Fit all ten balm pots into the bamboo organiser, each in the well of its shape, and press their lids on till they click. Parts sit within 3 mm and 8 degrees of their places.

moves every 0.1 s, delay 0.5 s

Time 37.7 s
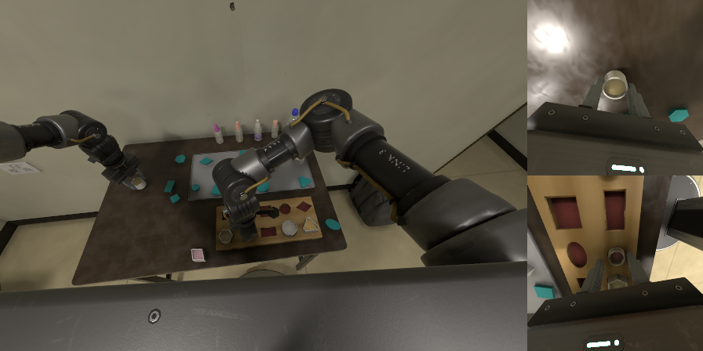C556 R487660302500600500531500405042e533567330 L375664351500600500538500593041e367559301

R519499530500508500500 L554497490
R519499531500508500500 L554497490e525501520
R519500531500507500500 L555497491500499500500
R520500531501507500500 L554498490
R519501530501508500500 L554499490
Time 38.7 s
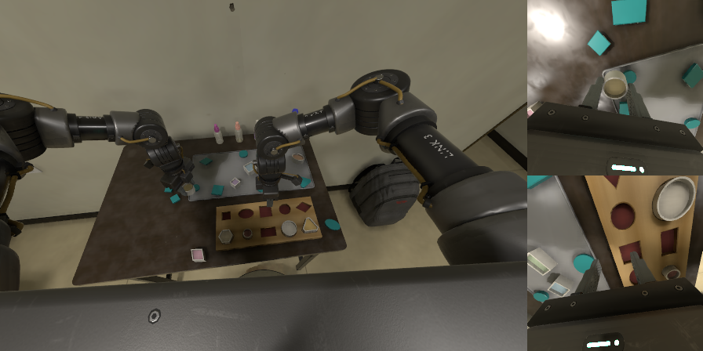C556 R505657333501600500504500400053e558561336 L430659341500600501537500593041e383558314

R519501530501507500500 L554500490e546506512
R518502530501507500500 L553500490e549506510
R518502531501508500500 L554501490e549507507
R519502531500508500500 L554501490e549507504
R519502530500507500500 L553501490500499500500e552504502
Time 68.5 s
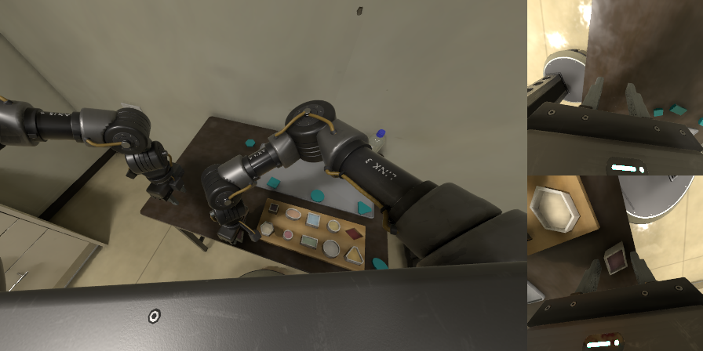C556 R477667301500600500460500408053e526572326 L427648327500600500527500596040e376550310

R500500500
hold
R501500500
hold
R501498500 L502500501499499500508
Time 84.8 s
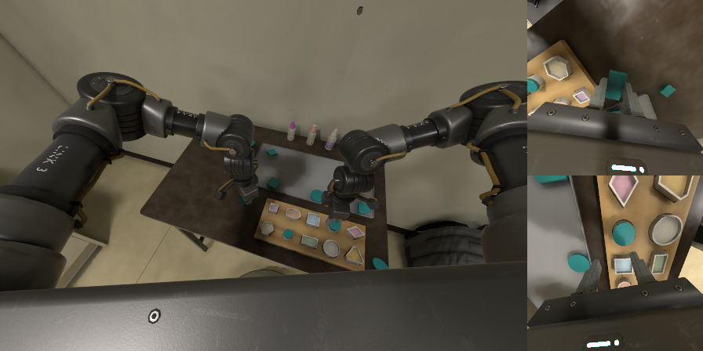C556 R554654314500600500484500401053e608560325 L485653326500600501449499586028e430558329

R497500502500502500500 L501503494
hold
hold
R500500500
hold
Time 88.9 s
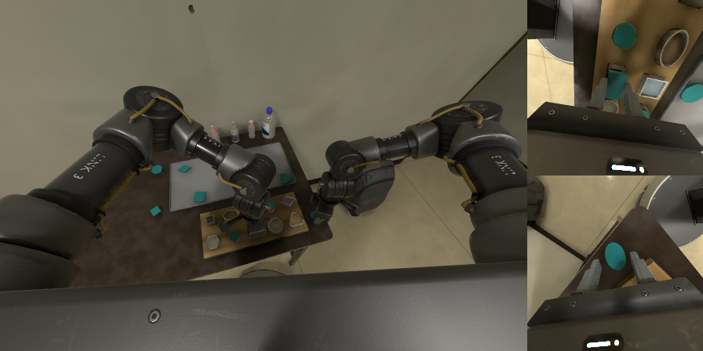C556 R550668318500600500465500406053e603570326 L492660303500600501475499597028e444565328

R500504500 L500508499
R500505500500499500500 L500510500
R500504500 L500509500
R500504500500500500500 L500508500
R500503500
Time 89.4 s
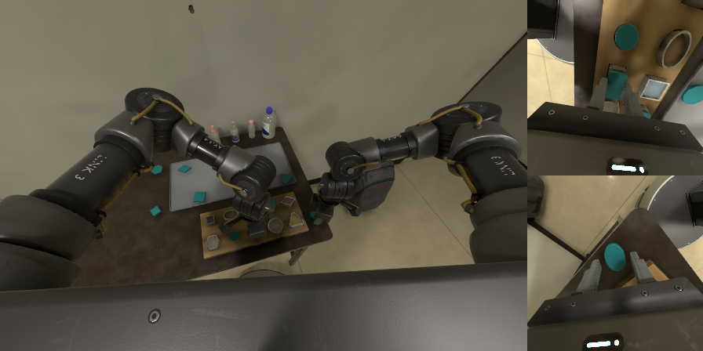C556 R550668318500600500468500405053e603571326 L492661302500600500474500597028e444566328

R500503501 L500504500
L500500500
hold
R500499500
hold
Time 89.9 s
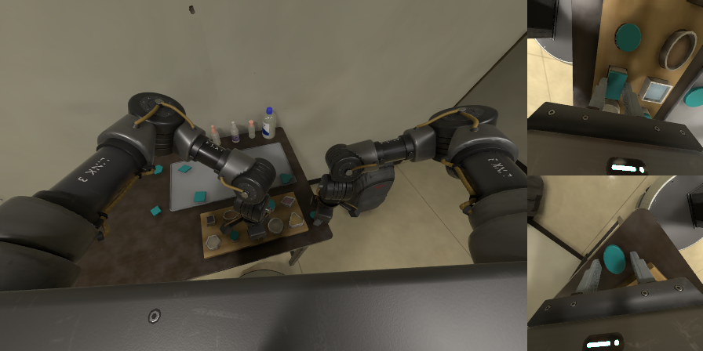C556 R550670318500600500469500405053e603572326 L492663303500600501474499597028e444568328

R500500500500500500476 L500500500500500500515
R500500500 L500500500500500500511
hold
hold
hold
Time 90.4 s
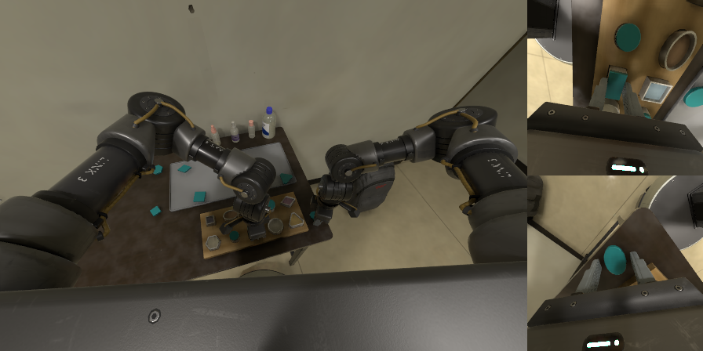C556 R550671318500600500469500405053e603573325 L492663302500600501474499597028e444568328

hold
R500493500 L499493500
R499482500500500500490 L498482501
R493475500500498500500e494479508 L489475507500499500520
R484474499500496500500 L473475517500498500500
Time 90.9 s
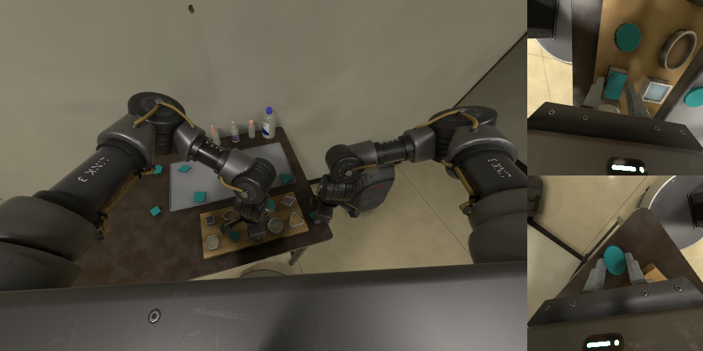C556 R550671318500600500469500405036e603573325 L492663302500600501474499597039e444568328

R476478499500494499500 L459482525500497500500
R470484499500493499500 L452490529500497500500e445481500
R467488500500493500500 L452496530500497500500
R467491499499493500500 L453498530500497500500
R467494499500494500500e461485512 L453501529500496500500
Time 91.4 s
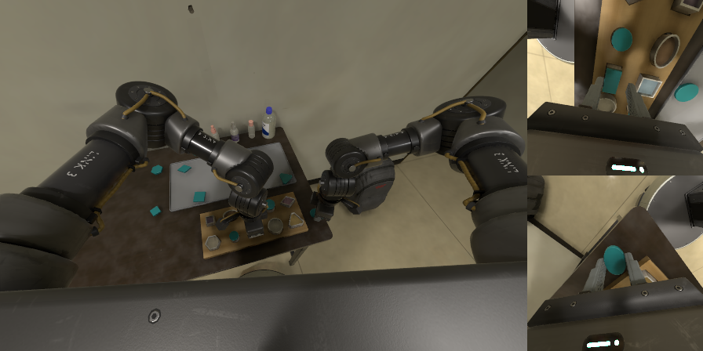C556 R548663318499600500471500404035e602568327 L489655304500600501473499596049e441563329

R467495500500494500500e461484510 L453502530500496500500
R466496500500493500500e462492506 L452504530500497500500
R466497499500493500500e466498504 L452504530500497500500
R466499499500493501500e466501502 L453505529500497501500
R466499500500493501500e467500501 L454506529500496501500
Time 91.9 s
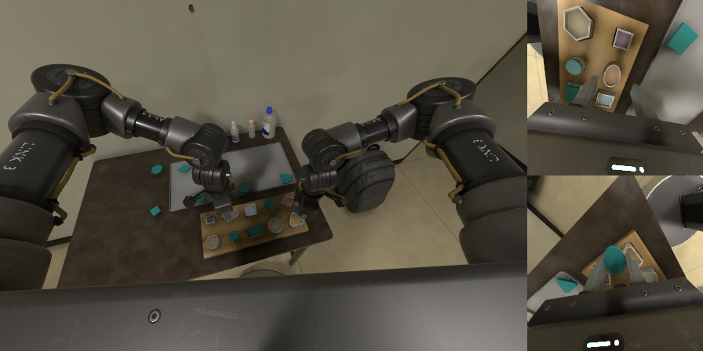C556 R533656318500600500482500402035e587563333 L465651319500600501468500595059e415554327

R466499500500493500500 L453506529500496500500
R466500499500494500500 L452506530501497500500
R466501499500494500500 L452508530501497500500
R466501499500493500500 L453509530501496500500
R466502500500493501500 L453509530500496500500e492501494
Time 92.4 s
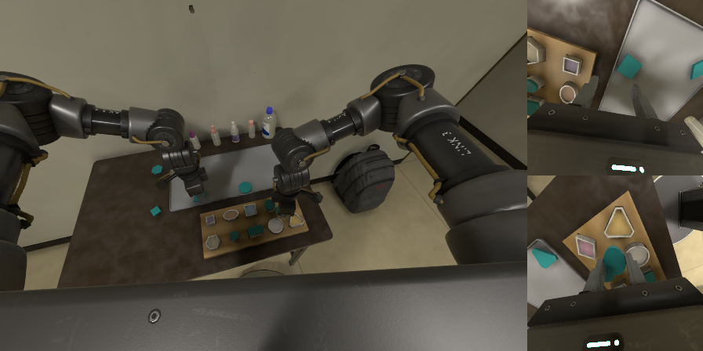C556 R515655318500600500494500400035e568559336 L440654335500600500462500593059e392553320

R466502499500493501500 L454509529500497501500
R467503499501493500500 L454509530501497501500
R467503500501494500500 L454510529501496500500
R466504500500494500500 L454511528501496500500
R466505500500493501500 L458511527500497501500
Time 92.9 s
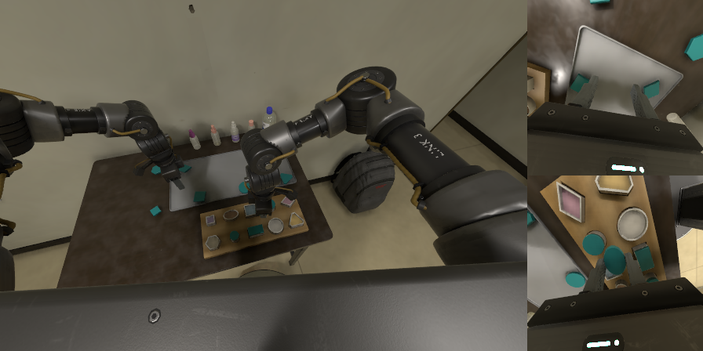C556 R497655317500600500507500400035e550559335 L416658350500600500456500590059e381554313

R469507499500493501500 L465511524500497501500
R474508499500494500500 L474511518500497500500
R482507500501496500500 L484508511501498500500
R490504500 L492505505501499501500
R497502499
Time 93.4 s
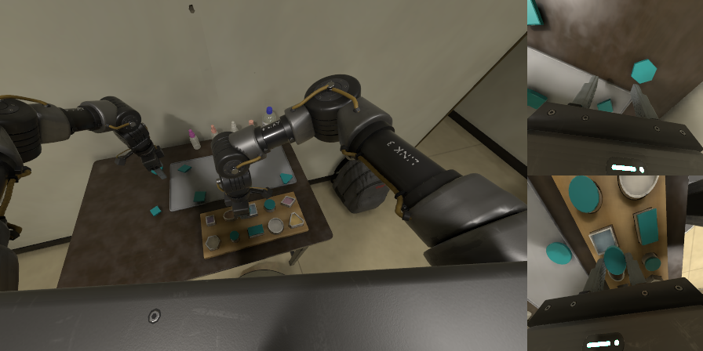C556 R480657317500600500518500402035e534561331 L392663365500600500451500587059e382558314

hold
hold
hold
hold
R501501500499498500500 L502501500
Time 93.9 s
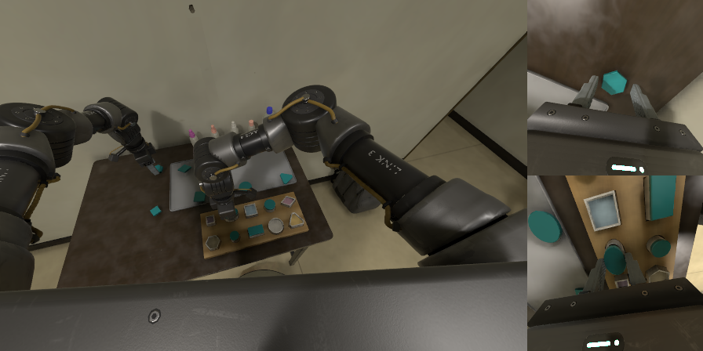C556 R470660317500600500526500403035e523563326 L382667372500600500448500585059e390566317

R501503500499496500500 L503502500500499500500
R501506500500497500500 L503504500
R501508500 L501504500
R501509500 L500504500
R500509500 L500504500
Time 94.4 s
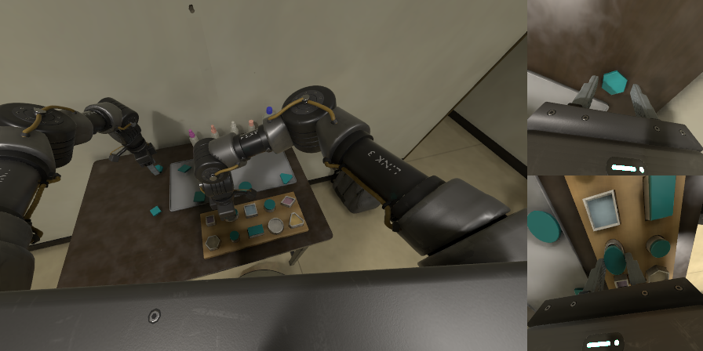C556 R470660317500600500526500403035e523564326 L382667372499600501448499585059e390566317

R500508500 L501504500
L501504500
R501503500 L500503501
R501500500 L499502501
R501499500
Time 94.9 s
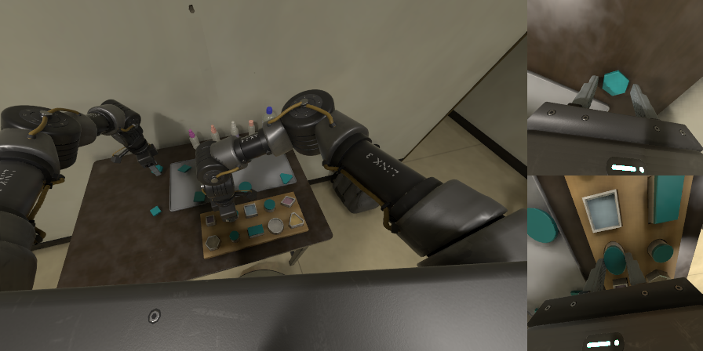C556 R470663317500600500529500404035e523566326 L382669372499600501447499585059e391568318

L500499500
R500499500500500500514 L501499500500500500475
R500499500500500500512
L500500500
hold
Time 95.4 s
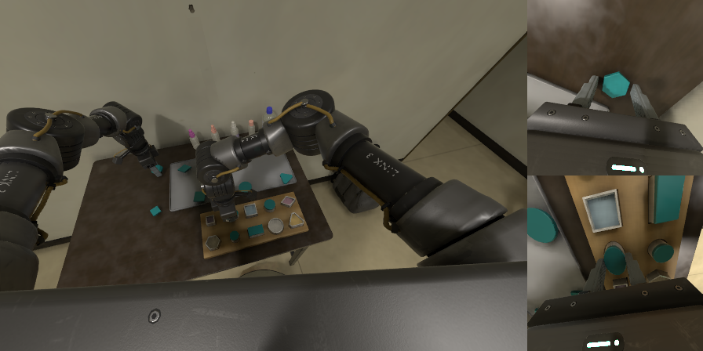C556 R470663317500600500529500404035e523566326 L382671372500600500447499585059e392569317

R500498500 L500498499
R501488501 L504490496
R502478503500500500523 L509482490
R504479509500502500500 L520480478500502500500
R506486516500503500500 L531482467500503499500
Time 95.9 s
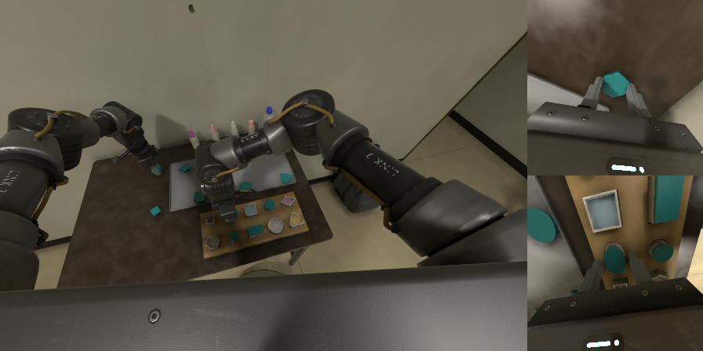C556 R470663317500600500529500404047e523566326 L382671372500600500447499585042e392569318

R508494522500504500500 L537486462500504499500
R508499524500504500500 L538490460499504499500
R508503524500504500500 L538493460499505500500
R509505524500504500500 L538494459499504500500
R509507523500504500500 L538495459499504500500
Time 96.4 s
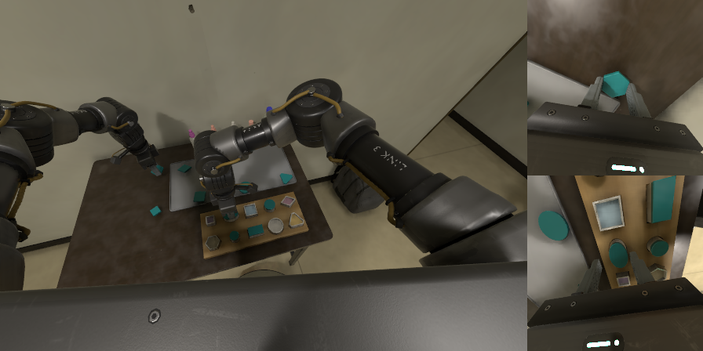C556 R471656319500600500527500404059e525561327 L388664366499600501448499586042e384562315

R508508522500504500500 L538496459499504499500
R508509522500504500500 L538497460499505499500
R508509522500504500500 L538498460499505500500
R508510522500504500500 L538499460499504500500e514502511
R507512521501504500500 L538499460499504500500
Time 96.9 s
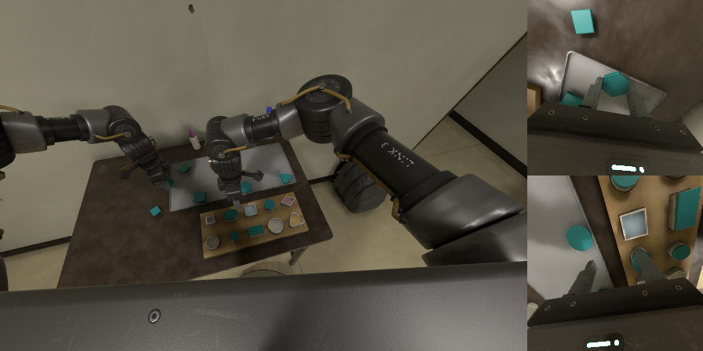C556 R475656332500600500521500402070e530560329 L407659345499600501455499589042e373557307

R507514519501504500500 L538498459499504500500
R506515516500503500500 L538499459500504500500
R504510511 L538500460500504500500
R501505504 L538501461499505500500
L536502462499505500500e547512521
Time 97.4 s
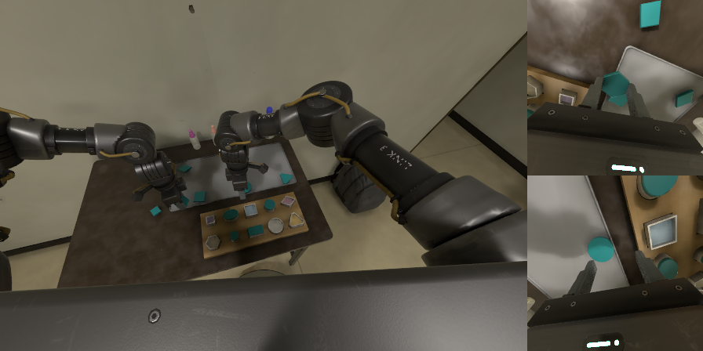C556 R479661343500600499513499401070e531564330 L427658325500600501462499592042e376559309

L534503464500504500500e550512520
L527504471500504500500e546507516
L520505480e539500512
L510504489499502500500e522498506
L503503496e507500502
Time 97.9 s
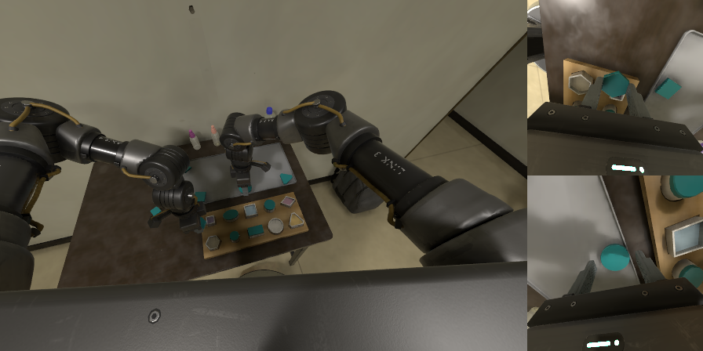C556 R481667349500600499510499401070e530568329 L447658304500600500469499595042e391564318

hold
hold
hold
hold
hold
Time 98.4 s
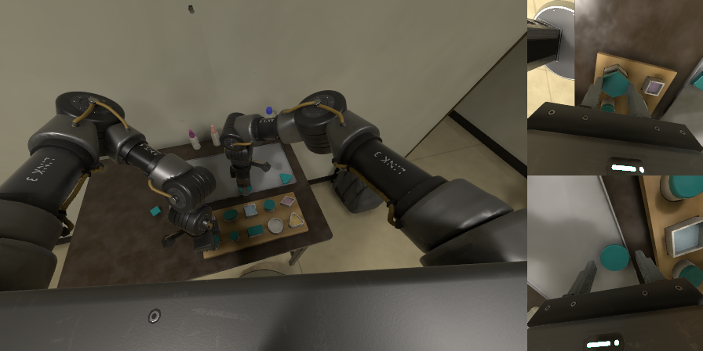C556 R481666349500600500510500401070e530568329 L457660293499600500474500597042e412566326

R500502501
R499503501 L499502500
R499504500 L499505500
R500504500 L499508500
R500504500 L500510500501501500500
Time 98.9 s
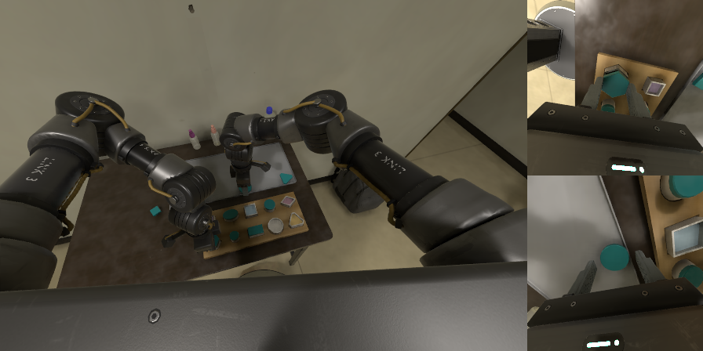C556 R481666349500600500510500401070e530567329 L457660293500600500474500597042e412566326

R500504500 L500510500
R500504500 L500508500
R500504501 L500507500
L500503500
L500500500
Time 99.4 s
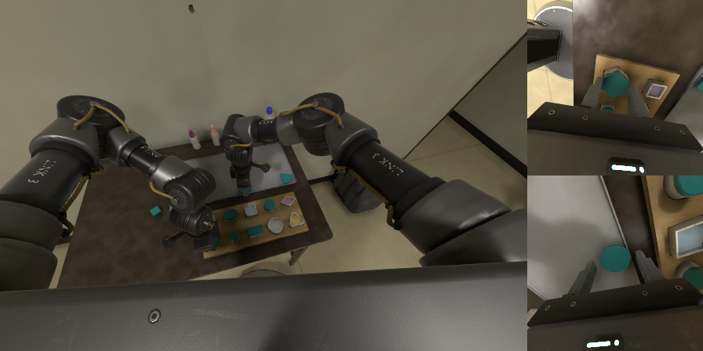C556 R481668349500600500510500401070e530569328 L457662293500600500474500597042e412568325

R500500500500501500475 L500499500500500500514
L500499500500500500511
hold
hold
hold
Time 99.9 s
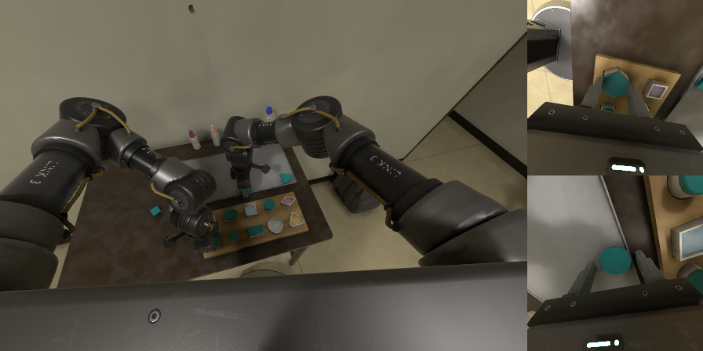C556 R481670349500600500510500401070e529570328 L457663293500600501475499597042e412569325

hold
R500498500 L500498500
R501488498500500500490e503488504 L499488500
R503477495 L494479502500499500493
R509473488500499500500 L480479510500495500500
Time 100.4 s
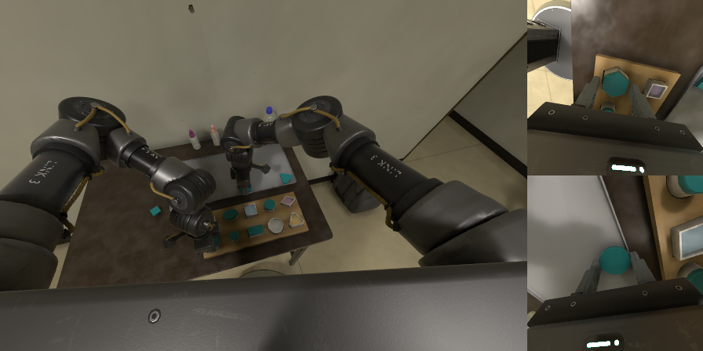C556 R481669349500600500509500400053e529570328 L457662293500600501475499597053e412569325

R515475480 L465486517500492500500
R518481475 L456495521499490500500
R519486472 L453501523500489500500
R521491469 L453505523500489500500e441492468
R523494468500499500500 L454506522500489500500e451493467
R523497468 L455508523500489500500
